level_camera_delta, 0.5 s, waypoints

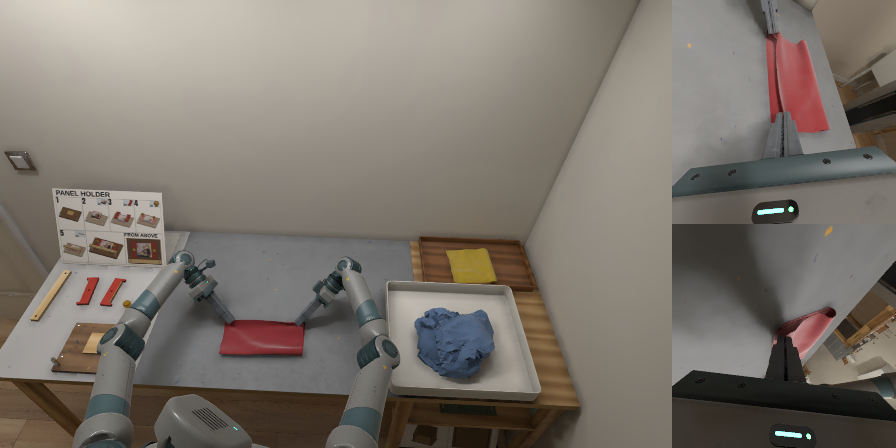R -110 1321 850, -66 64 -40, -4 -56 -83, 2. L -353 1322 858, 62 64 -45, -3 -56 -83, 2. Base. Camera 1349, 1 70 71, 100 -2 0

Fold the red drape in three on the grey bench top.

R500501498493500500498 L500502500494500499498 B500500500
